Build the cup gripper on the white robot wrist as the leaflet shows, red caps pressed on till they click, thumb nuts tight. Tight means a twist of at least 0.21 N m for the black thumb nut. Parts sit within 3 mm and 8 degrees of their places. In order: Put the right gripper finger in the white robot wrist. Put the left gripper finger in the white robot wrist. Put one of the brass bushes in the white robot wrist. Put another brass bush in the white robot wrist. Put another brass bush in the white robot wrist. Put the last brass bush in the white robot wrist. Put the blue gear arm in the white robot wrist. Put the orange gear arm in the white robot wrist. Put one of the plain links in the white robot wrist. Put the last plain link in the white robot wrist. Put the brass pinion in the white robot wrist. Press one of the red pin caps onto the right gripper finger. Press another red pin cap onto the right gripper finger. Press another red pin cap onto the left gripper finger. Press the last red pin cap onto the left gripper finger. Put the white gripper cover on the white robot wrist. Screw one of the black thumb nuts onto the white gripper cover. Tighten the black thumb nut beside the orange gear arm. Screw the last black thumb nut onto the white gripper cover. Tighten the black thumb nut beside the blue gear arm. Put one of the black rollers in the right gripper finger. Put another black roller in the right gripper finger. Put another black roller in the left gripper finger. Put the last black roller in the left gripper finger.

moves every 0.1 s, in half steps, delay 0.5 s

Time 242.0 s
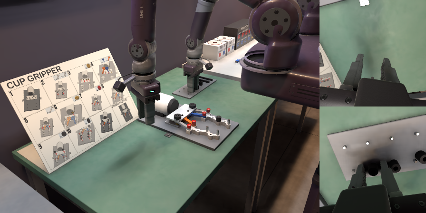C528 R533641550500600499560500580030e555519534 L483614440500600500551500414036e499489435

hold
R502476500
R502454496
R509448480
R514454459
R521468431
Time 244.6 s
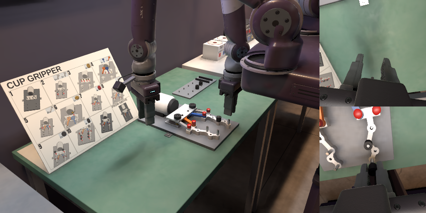C528 R557628469500600501560499580016e551501467 L483614439500600500551500414036e499489435

R500508502
R502508502
R502506502
R502506500
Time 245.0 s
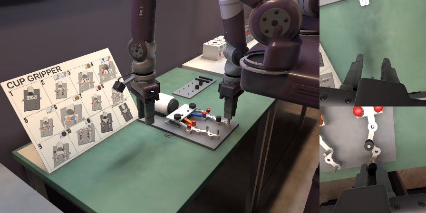C528 R557629469500600500560500580016e551502467 L483614440500600500551500414036e499489435

R502506500
hold
hold
hold
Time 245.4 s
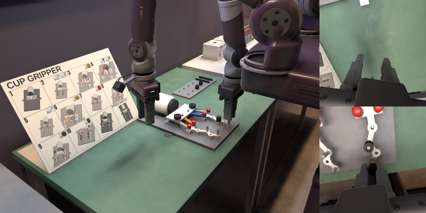C528 R557631469500600500560500580016e550504467 L483614440500600500551500414036e499489435

R502504500
R502510500
R502514500
R502514500
R502510500
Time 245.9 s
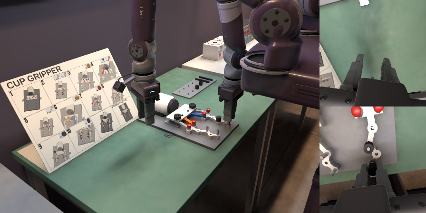C528 R557632469500600500560500580016e550505467 L483614440500600500551500414036e499489435

R502508500500498500511
hold
hold
hold
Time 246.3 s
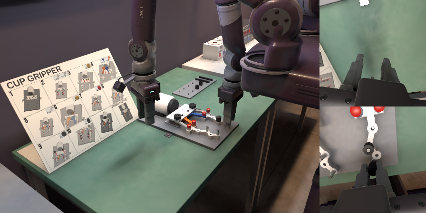C528 R557635469500600500560500580016e549508467 L483614440500600500551500414036e499489435

hold
hold
R504476502
R504454504
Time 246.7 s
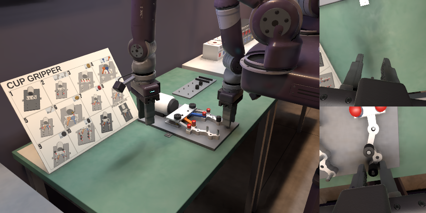C528 R557636469500600500559500581027e549509467 L483614440500600500551500414036e499489435

R499446516
R494450534500500500503
R491468554
R487488571
R482498589
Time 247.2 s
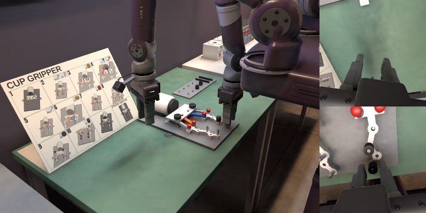C528 R557631470500600500559500581027e550504467 L483614440500600500551500414036e499489435

R479500601
R479500607
R479498607
R479498607
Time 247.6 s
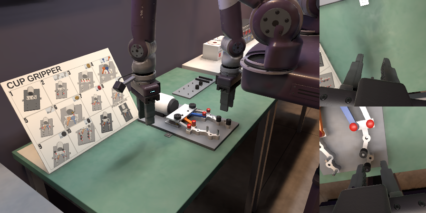C528 R554624480500600499559500581030e551497480 L483614440500600500551500414036e499489435

R479500605
R477498607502502500500
R475498607e529510567 Le500502498
R473496609
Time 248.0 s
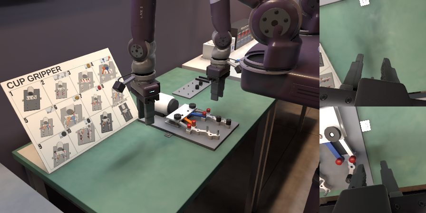C528 R549624503500600499559501581030e551497503 L483614440500600500551500414036e499489435

R477496609
R481498607
R479500605
R482502593
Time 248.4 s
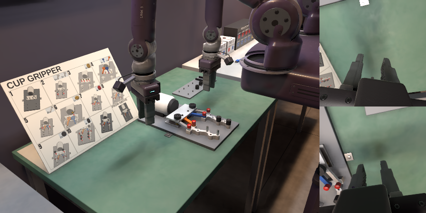C528 R544625525501600499560500580030e556498519 L483614440500600500551500414036e499489435

R486506575
R492520550
R495528530
R499520512
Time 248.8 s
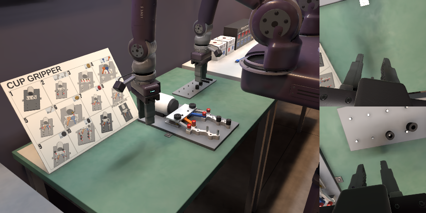C528 R538625548500600499560501580030e561503532 L483614440500600500551500414036e499489435

R502506502
hold
hold
hold
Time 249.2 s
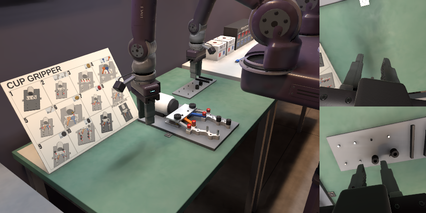C528 R536629560501600499560501580030e562510538 L483614440500600500551500414036e499489435

R508512494
R517524489
R517536489
R510540492
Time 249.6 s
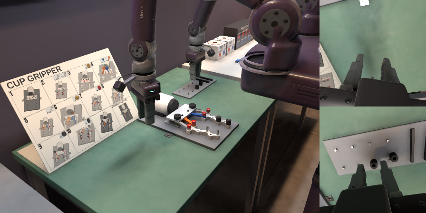C528 R536630561500600499560500580030e561511538 L483614440500600500551500414036e499489435

R506536494
R502526498
R502514500
hold
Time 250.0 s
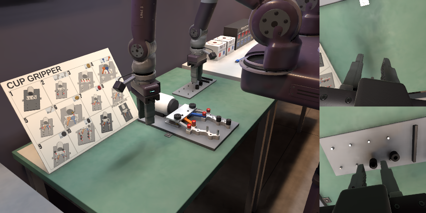C528 R538635559500600499560500580030e561514538 L483614440500600500551500414036e499489435

hold
hold
R502498498500500500469
hold
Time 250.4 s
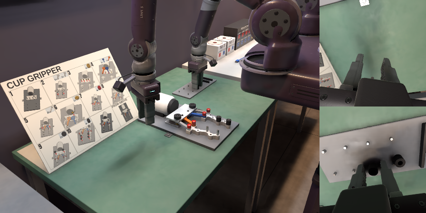C528 R538641558500600499560500580030e560519539 L483614440500600500551500414036e499489435

hold
hold
hold
hold
R502476500
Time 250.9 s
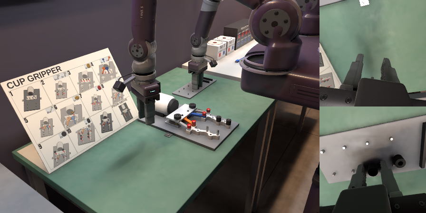C528 R539641558500600499560500580017e560520539 L483614440500600500551500414036e499489435

R500454494
R501450470
R501456444500500500500
R498470418
R499484400
R497490392
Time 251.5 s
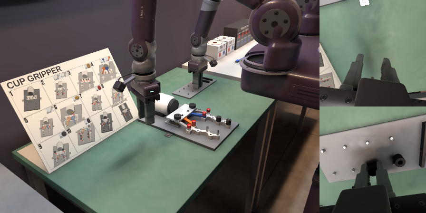C528 R538639559500600500560500580017e561518539 L483614440500600500551500414036e499489435

R499492390
R499490390498498500500
R499490392
R499490390
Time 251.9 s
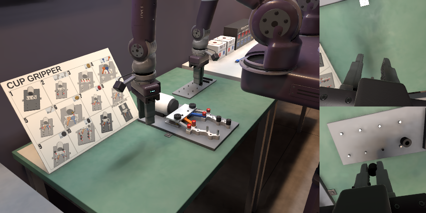C528 R538630545500600500560500580017e557506528 L483614440500600500551500414036e499489435

R497490390
R499492390
R499490390
R499490392
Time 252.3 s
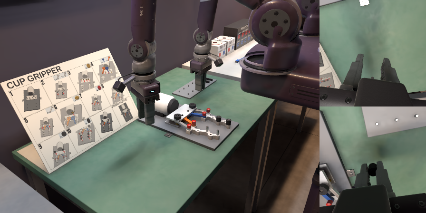C528 R537628521500600501559499580017e552502512 L483614440500600500551500414036e499489435

R497490392
R497490390
R499490390
R501498398
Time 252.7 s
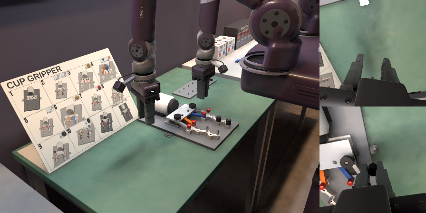C528 R537626500500600500559500580017e550500498 L483614440500600500551500414036e499489435

R500508412
R499522442
R501534472
R502524490
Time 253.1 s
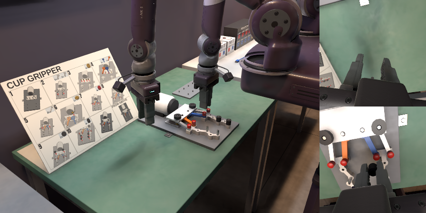C528 R536624474500600501559499580017e551498474 L483614440500600500551500414036e499489435

R502508498
hold
hold
R502502500
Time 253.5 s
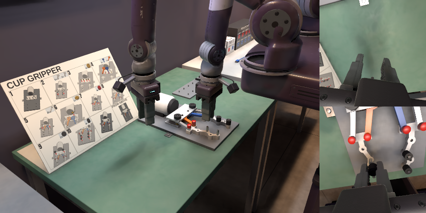C528 R536627458501600501559499581017e552503463 L483614439500600500551500414036e499489435

R502506502
R502508502
R502506502
R502504500
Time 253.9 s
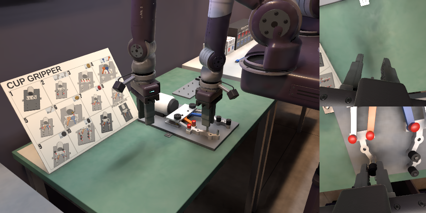C528 R536630458500600500559499581017e551504463 L483614440500600500551500414036e499489435

R504506500
hold
hold
hold
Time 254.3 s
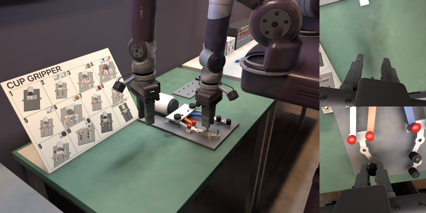C528 R536631458500600500559499581017e551505463 L483614440500600500551500414036e499489435

hold
R502504500
R502510500
R502512500
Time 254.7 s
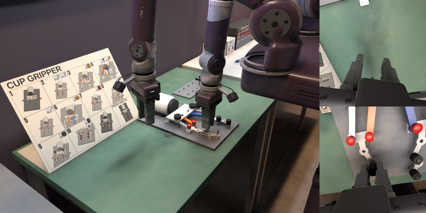C528 R536632458500600500559499581017e550506463 L483614440500600500551500414036e499489435

R502512500
R502510500498500502500
R502508500498500500511
R502504500500500500500
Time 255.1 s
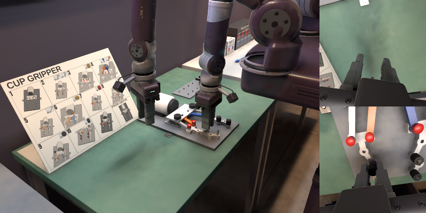C528 R536633458500600500559499581017e550508463 L483614440500600500551500414036e499489435

hold
hold
hold
hold
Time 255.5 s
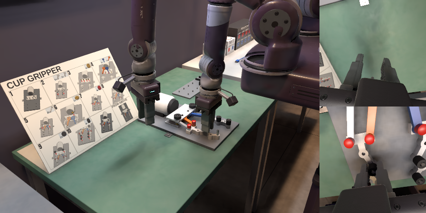C528 R536636458500600500559500581022e549510463 L483614440500600500551500414036e499489435

R504478500
R504456504
R503446516500502500500
R504448532500506500500
R507466560500510500500
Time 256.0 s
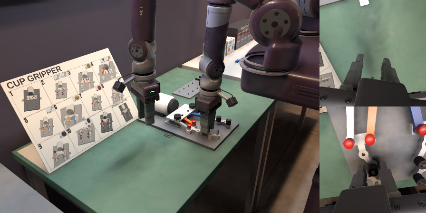C528 R536636458500600500559500581028e549510463 L483614440500600500551500414036e499489435

R508488584500514500500
R507498598500518500500
R507500602502518500500
R511500605502518500500
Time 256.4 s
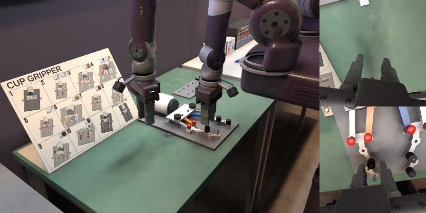C528 R536626461500600500561500579028e552500467 L483614440500600500551500414036e499489435

R511500605500518500500
R509498603500518500500
R509498605500518500500
R509500607500518500500
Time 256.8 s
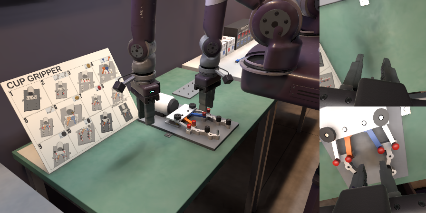C528 R537624481500600500570501572028e550498482 L483614440500600500551500414036e499489435

R511500605502520500500
R509500605502520500500
R509500605502518500500
R509500605502518500500
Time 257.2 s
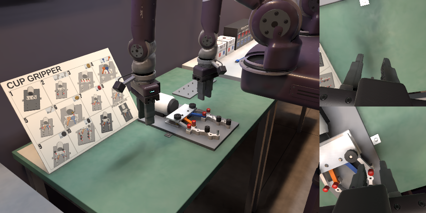C528 R538624503500600499579500562028e552498501 L483614440500600500551500414036e499489435

R509500605502518500500
R511500605502518500500
R509498605502518500500
R509498603502518500500
